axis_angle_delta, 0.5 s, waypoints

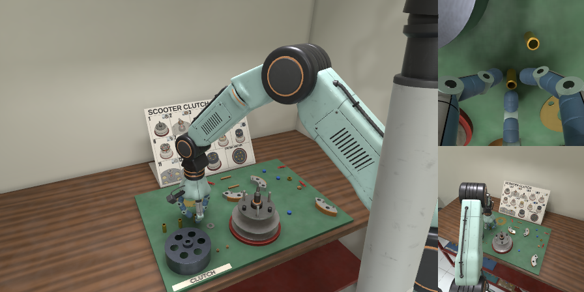R 470 241 40, 0 0 -100, 99 -11 0, 24, tips 0 -20 146, 17 10 146, -17 10 147. Base. Camera -172 471 654, 79 -38 -48, -42 -91 1

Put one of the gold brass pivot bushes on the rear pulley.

position: 0.0 -0.1 -0.3; rotation: 0.90 0.08 0.42 0.2; gripper: 1.8; thumb: 0.0 0.4 0.0; index: -0.4 -0.3 0.0; middle: 0.4 -0.3 0.0
base: 0.0 0.0 0.0
